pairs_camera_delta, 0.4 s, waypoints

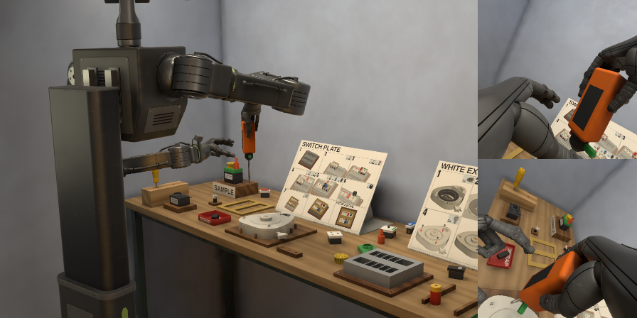R 29 -85 2051, 2 98 17, -17 -17 97, 37, tips 13 18 104, 17 70 108, 3 67 106, -11 67 102, -23 69 92. L -26 -34 2053, 97 17 19, 8 49 -87, 74, tips 12 4 104, 20 -82 106, 5 -82 105, -8 -34 55, -18 -33 50. Base. Camera 669, -3 -98 -20

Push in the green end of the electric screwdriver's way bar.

R: position x=+0 y=-1 z=+0 rotation rx=+0.1 ry=+0.0 rz=-0.1 grip=-15 thumb thumb_x=+0 thumb_y=+28 thumb_z=-10 index index_x=+1 index_y=-1 index_z=+0 middle middle_x=+1 middle_y=-20 middle_z=-7 ring ring_x=+0 ring_y=-3 ring_z=-1 little little_x=+0 little_y=+1 little_z=+0 | L: position x=+49 y=+8 z=+9 rotation rx=+0.5 ry=-0.2 rz=+0.1 middle middle_x=+0 middle_y=+0 middle_z=+0 ring ring_x=+0 ring_y=+0 ring_z=-1 little little_x=+0 little_y=+0 little_z=+0 | base forward=+0 left=+0 turn_left=+0.0
